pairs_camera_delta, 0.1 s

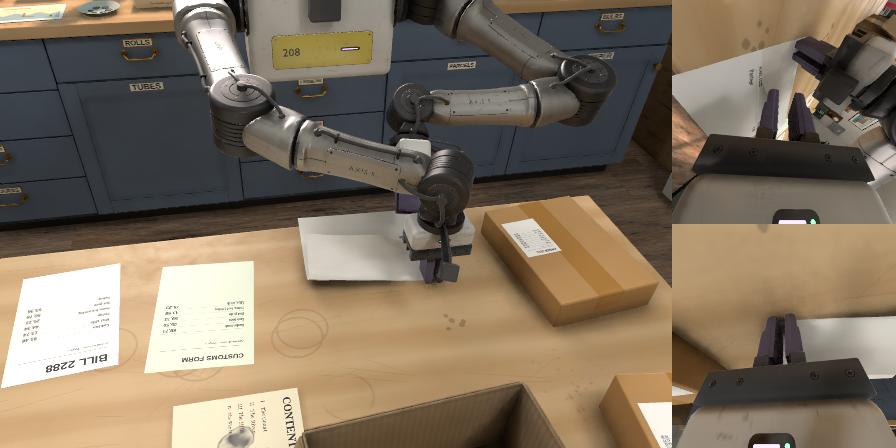R 155 75 910, -2 77 64, -99 10 -14, 8. L 124 -31 958, -3 98 -19, 12 -19 -98, 16. Base. Camera 1503, 1 -78 -63

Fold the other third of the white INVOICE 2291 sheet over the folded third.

R: position x=-12 y=+12 z=-9 rotation rx=-0.5 ry=+6.4 rz=+5.6 grip=+1 | L: position x=+23 y=-17 z=-9 rotation rx=+6.0 ry=-0.7 rz=-1.4 grip=+40 | base forward=+0 left=+0 turn_left=+0.0
